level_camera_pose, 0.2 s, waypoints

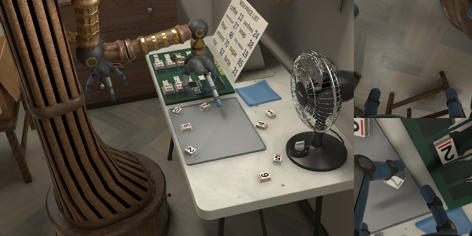R 21 970 1528, -1 100 2, 88 0 47, 44, tips 0 -32 179, 146 0 157, 0 32 179, -146 0 157. L -477 1207 1982, 0 100 0, 44 0 -90, 195, tips 0 110 179, 110 0 179, 0 -110 179, -110 0 179. Base. Camera 1774, -5 58 81, 100 8 0
R505743632499600502588500547044t500500500i500500500m500500500r500500500 L381802745500600500544500410195t500500500i500500500m500500500r500500500 B500500500

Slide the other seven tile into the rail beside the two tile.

R507744625498600503582500557044i499500500 L381802746500600500544500410195
